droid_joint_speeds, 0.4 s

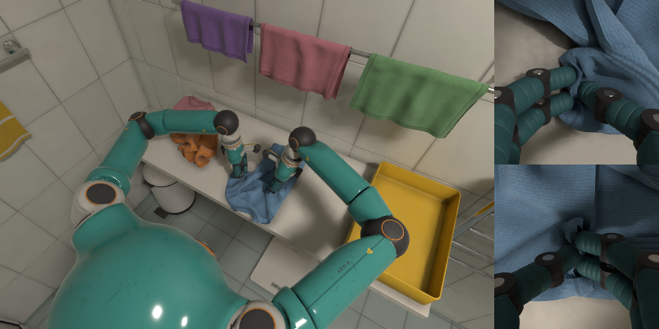R joints 109 49 -69 95 -75 86 -118, 482 -23 891, -16 21 -96, 98 16 -13, 0, tips 0 -6 143, 12 7 145, -12 7 145. L joints 91 56 -48 113 -96 97 -77, 478 108 878, 7 -13 -99, -87 -49 1, 1, tips 0 9 143, 12 -9 145, -12 -9 145. Torso joints 384. Base. Camera 35 -258 1667, 48 37 -79, 58 -81 -2

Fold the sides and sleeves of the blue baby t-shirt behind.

[0.05, 0.05, 0.05, 0.07, 0.01, 0.02, 0.01, 1.00, 0.000, 0.003, -0.001, 0.000, 0.000, 0.000, 0.000, -0.003, -0.002, 0.04, 0.02, 0.04, -0.03, 0.07, 0.05, 0.03, 1.00, 0.000, 0.000, 0.000, 0.000, 0.000, 0.000, 0.000, 0.003, 0.000, 0.000, 0.000, 0.000, 0.000]
